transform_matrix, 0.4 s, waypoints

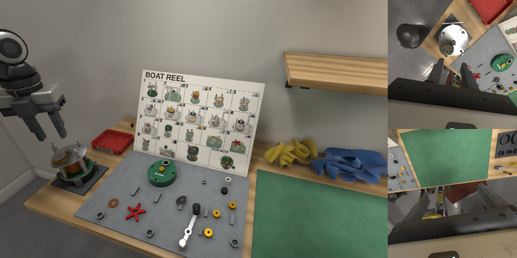R 370 -330 362, 0 0 -100, 0 -100 0, 110. L 416 456 192, 2 -1 -100, 44 -90 1, 38. Base. Head 13 36. Camera 125 20 481, 79 18 -58, 23 -97 0
right matrix: 1.000 0.000 0.000 0.370 0.000 -1.000 0.000 -0.330 0.000 0.000 -1.000 0.362; gripper: 0.110
left matrix: 0.899 0.437 0.016 0.416 0.437 -0.899 -0.008 0.456 0.011 0.014 -1.000 0.192; gripper: 0.038
base: 0.000 0.000 0.000
head: 0.229 0.621

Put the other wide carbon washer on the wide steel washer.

right matrix: 1.000 0.000 0.000 0.370 0.000 -1.000 0.000 -0.330 0.000 0.000 -1.000 0.363
left matrix: 0.839 0.540 0.066 0.418 0.544 -0.836 -0.077 0.303 0.013 0.100 -0.995 0.141
